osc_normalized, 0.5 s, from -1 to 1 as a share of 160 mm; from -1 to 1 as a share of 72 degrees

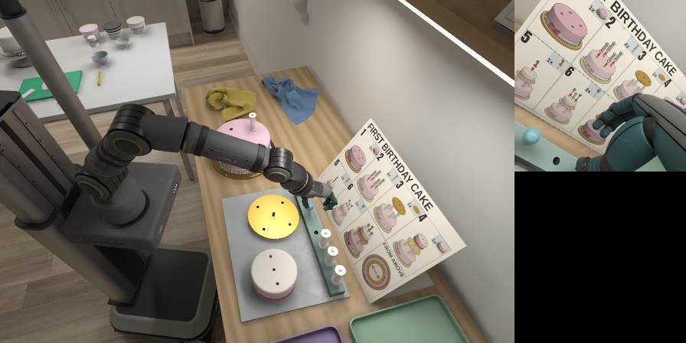R 633 11 169, 0 1 -100, 99 13 0, 37, tips 13 15 104, 18 64 106, 3 63 105. Base. Camera 560 -465 882, -11 63 -77, 99 12 -4

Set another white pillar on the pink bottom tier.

[0.128, -0.263, -0.094, 0.002, 0.003, -0.034, 0.09, 0.000, 0.000, 0.000, 0.000, 0.000, 0.000, 0.000, 0.000, 0.000, 0.000, 0.000, 0.000]
